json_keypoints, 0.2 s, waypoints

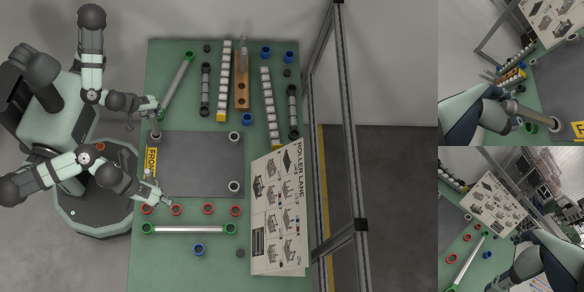R 477 -218 353, 0 0 -100, 100 0 0, 81, tips 13 -11 103, 20 89 104, 5 89 105, -9 33 55. L 344 97 210, 0 0 -100, -70 -71 -1, 20, tips 13 -22 104, 21 -56 106, 6 -54 105, -9 -36 47. Base. Camera 739 -514 1656, -9 36 -93, 96 28 2
{"right": {"points": [477.4, -218.4, 472.6, 426.9, -218.2, 352.7, 527.5, -218.2, 352.5], "thumb": [12.6, -10.6, 103.2], "index": [19.8, 88.9, 104.3], "middle": [5.2, 89.4, 105.3], "ring": [-8.6, 33.4, 55.2]}, "left": {"points": [343.5, 96.6, 330.5, 329.7, 82.6, 210.4, 358.1, 111.4, 210.6], "thumb": [13.2, -21.6, 104.4], "index": [20.8, -55.6, 105.6], "middle": [5.6, -53.8, 105.0], "ring": [-8.8, -36.4, 46.9]}, "base": [0.0, 0.0, 0.000]}

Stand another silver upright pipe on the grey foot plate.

{"right": {"points": [477.5, -218.5, 472.5, 426.9, -218.4, 352.6, 527.5, -218.4, 352.3], "thumb": [12.5, -10.2, 103.3], "index": [19.9, 89.0, 104.3], "middle": [4.8, 89.5, 105.3], "ring": [-8.6, 33.4, 55.1]}, "left": {"points": [342.9, 93.5, 326.1, 334.3, 84.8, 206.0, 352.4, 103.1, 206.1], "thumb": [14.5, -38.9, 99.2], "index": [18.2, -45.7, 102.9], "middle": [5.3, -46.9, 102.2], "ring": [-8.8, -36.5, 46.9]}}
